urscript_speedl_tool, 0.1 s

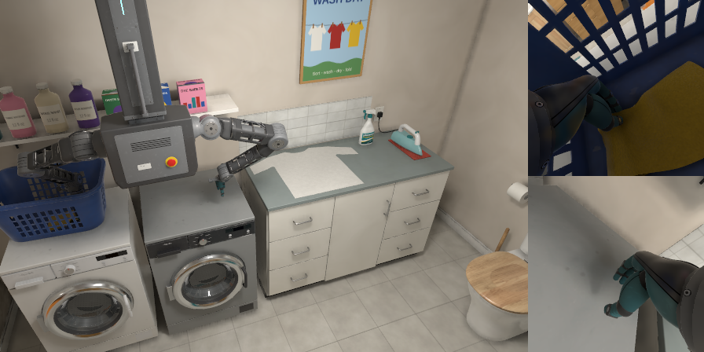R -259 1219 1648, 1 100 1, -34 -1 94, 54, tips 15 12 124, 21 81 125, 4 82 125, -13 82 122. L -1014 1287 1510, -12 95 27, -39 -30 87, 6, tips 15 -37 124, 21 -58 125, 4 -59 126, -12 -56 121. Base. Camera 2166, -1 56 83, 100 1 0

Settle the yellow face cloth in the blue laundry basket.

speedl(in_tool([0.000, 0.000, 0.000, 0.00, 0.00, 0.00]), a=5) # right
rq_move(110) # right
set_thumb([0.000, 0.000, 0.000]) # right
set_index([0.000, 0.000, 0.000]) # right
set_middle([0.000, 0.000, 0.000]) # right
set_ring([0.000, 0.000, 0.000]) # right
speedl(in_tool([0.001, -0.007, -0.002, 0.04, 0.01, 0.01]), a=5) # left
rq_move(204) # left
set_thumb([0.002, 0.029, 0.002]) # left
set_index([0.000, -0.022, 0.001]) # left
set_middle([0.000, -0.020, 0.001]) # left
set_ring([0.000, -0.012, 0.000]) # left
set_base([0.000, 0.000, 0.00])
